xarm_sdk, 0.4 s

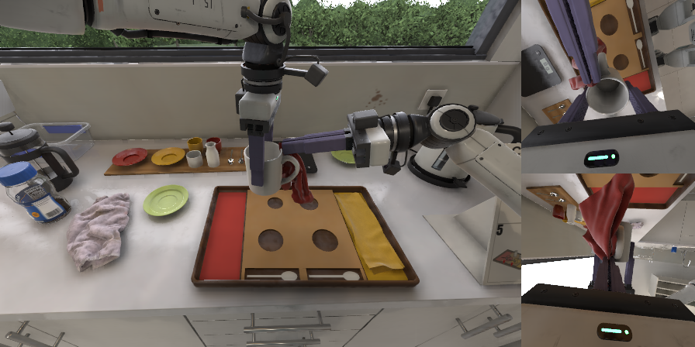R 514 -82 245, 24 93 -26, -97 26 3, 3. L 510 -27 196, 1 0 -100, -96 27 -1, 78. Base. Head -3 39. Camera 156 -5 465, 78 -4 -63, -5 -100 0
right.set_servo_cartesian([513.5, -81.8, 244.7, 174.3, 74.9, -110.6])
right.set_gripper_position(20)
left.set_servo_cartesian([509.9, -26.7, 196.4, -179.4, 0.3, -105.5])
left.set_gripper_position(515)
base.move(0.0, 0.0, 0.0)
head.move(-3.0, 39.0)

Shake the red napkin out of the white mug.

right.set_servo_cartesian([532.0, -90.9, 246.9, 179.7, 75.1, -108.9])
right.set_gripper_position(0)
left.set_servo_cartesian([498.4, -26.4, 195.1, -179.9, 0.6, -108.2])
left.set_gripper_position(454)
base.move(-0.1, 0.1, 0.0)
